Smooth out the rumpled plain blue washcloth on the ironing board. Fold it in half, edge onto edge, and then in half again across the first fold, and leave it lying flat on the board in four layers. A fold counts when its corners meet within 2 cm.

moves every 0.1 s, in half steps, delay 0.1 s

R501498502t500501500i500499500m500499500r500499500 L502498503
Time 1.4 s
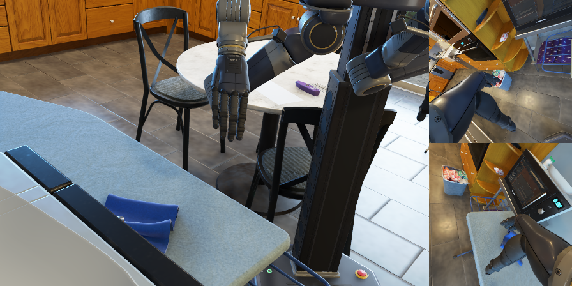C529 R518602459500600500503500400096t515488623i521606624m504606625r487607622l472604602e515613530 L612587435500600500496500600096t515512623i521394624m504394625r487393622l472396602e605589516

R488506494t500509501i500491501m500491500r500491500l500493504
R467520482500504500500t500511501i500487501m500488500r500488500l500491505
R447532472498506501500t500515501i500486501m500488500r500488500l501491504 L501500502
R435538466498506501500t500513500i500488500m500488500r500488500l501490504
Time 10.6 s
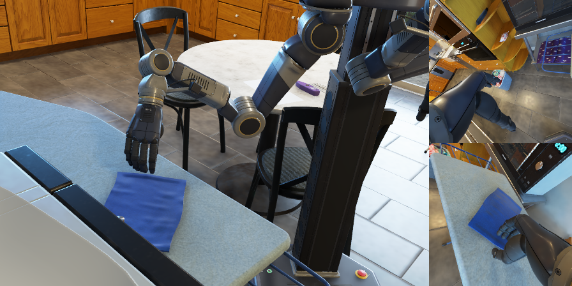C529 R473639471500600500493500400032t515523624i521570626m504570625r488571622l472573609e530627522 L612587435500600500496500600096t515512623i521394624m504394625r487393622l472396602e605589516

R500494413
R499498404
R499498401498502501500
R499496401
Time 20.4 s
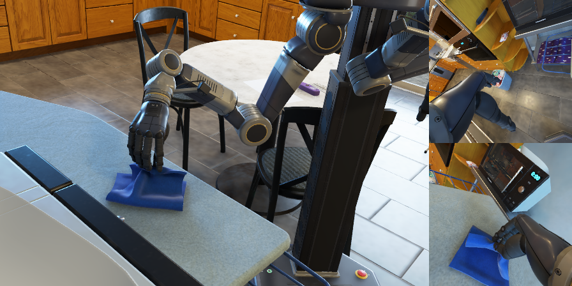C529 R477632457497596473491472404000t517537624i527548625m503547626r487547622l472549609e539632517 L612587435500600500496500600096t515512623i521394624m504394625r487393622l472396602e605589516

R505538526481500501500
R504538519486500501500
R503534515488500501500
R503526518491500502500
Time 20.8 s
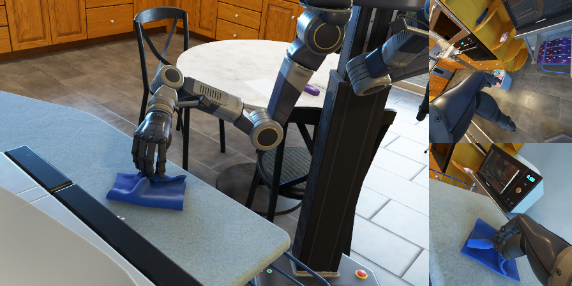C529 R477641461496592460491460409000t517537624i527548625m503547626r487547622l472549609e547636519 L612587435500600500496500600096t515512623i521394624m504394625r487393622l472396602e605589516

R503516520
R503506515
hold
Rt501521492
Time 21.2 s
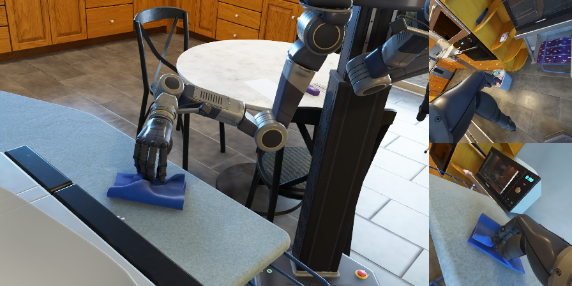C529 R478644464496591458491458410000t517537624i527548625m503547626r487547622l472549609e549636519 L612587435500600500496500600096t515512623i521394624m504394625r487393622l472396602e605589516

R501500502
Ri493488495
Rt500514495i494493497m501499498r500504501l499504501
Rt499501499i496505500m500510501r500512501l499510501
Rt499492501i498515501m501516500r500516500l500516500
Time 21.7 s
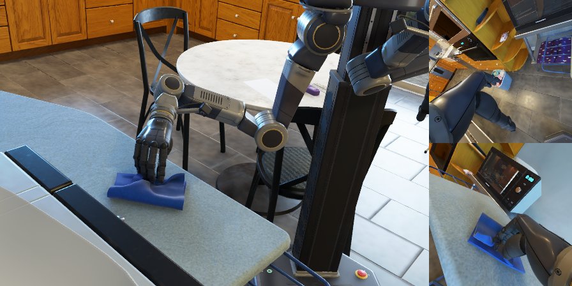C529 R477644464496591458491458410000t515536624i523549625m504550626r487551622l471553610e548636519 L612587435500600500496500600096t515512623i521394624m504394625r487393622l472396602e605589516

Rt500491501i499513500r501512499l501515499
R501498502t501491501i498516499m500511499r500508499l501509499
Rt500496500i499508499m500505499r500504500
Ri500504500m500502500l500501500
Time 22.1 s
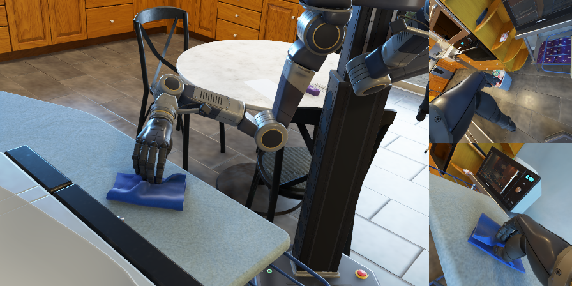C529 R477644464496591458491458410022t515529624i521566625m504565625r488565621l472567609e548636519 L612587435500600500496500600096t515512623i521394624m504394625r487393622l472396602e605589516

R502494503t500496500i500502500m500502500r500504500l500503500
R503478510t500488500i500508500m500509500r500510500l500509500
R503458518m500508500r500509500l500509500
R504452519500502500500t500494500m500506500
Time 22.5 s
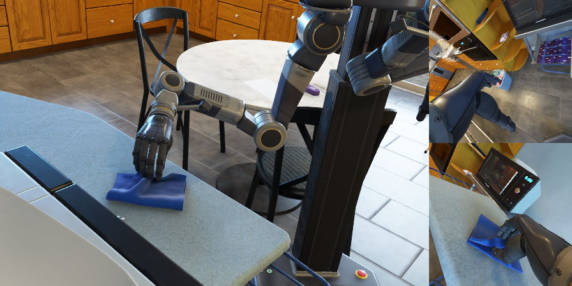C529 R478639466496591458491458410038t515520624i521572625m504573625r487573622l472575609e547636520 L612587435500600500496500600096t515512623i521394624m504394625r487393622l472396602e605589516

R505458516502506499500
R503474508502516496500
R503490500505526494500
R502498496507532492500
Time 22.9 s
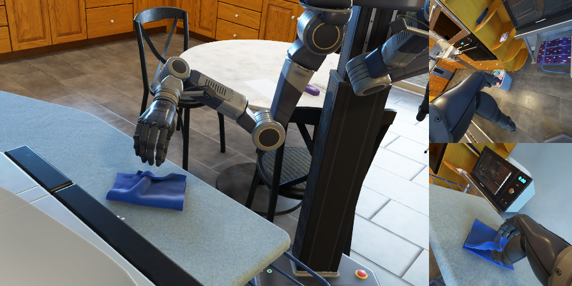C529 R478634468493592461479460411041t515519624i521574625m504574625r487575622l472577609e548636519 L612587435500600500496500600096t515512623i521394624m504394625r487393622l472396602e605589516

R502500496507534492500
R502500496507536492500
R502498496507536492500
R502498496507534492500
